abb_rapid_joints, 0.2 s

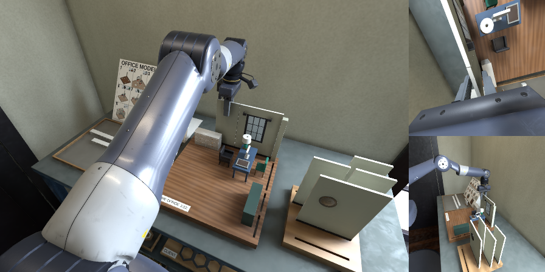R joints -1 76 23 0 82 93, 733 12 205, -1 0 -100, -100 3 1, 26. Torso joints 595. Base. Camera 62 -156 660, 71 28 -65, 37 -93 1
MoveAbsJ [-0.9,75.6,23.1,0.1,81.6,92.8], vmax, fine, tool0;
g_MoveTo 26.3;
Set_torso [595.3];
Set_base [0.0,0.0,0.0];

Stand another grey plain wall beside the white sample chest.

MoveAbsJ [-1.0,74.0,22.1,0.0,84.2,92.9], vmax, fine, tool0;
g_MoveTo 30.3;
Set_base [0.0,0.1,0.0];
